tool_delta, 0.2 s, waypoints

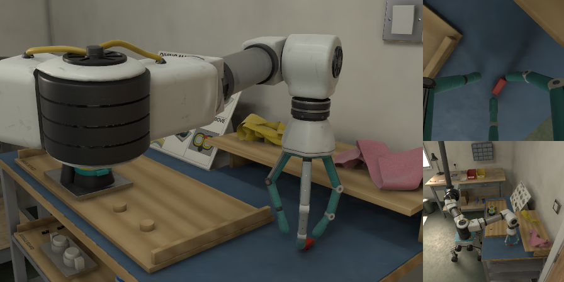R 155 356 662, 0 100 0, 75 0 -66, 47, tips 0 -30 200, 26 15 199, -26 15 200. Base. Camera 380, 0 28 96, 100 -1 0

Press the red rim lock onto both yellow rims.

R500501505500500500501t500500500i500500500m500500500 B500500500
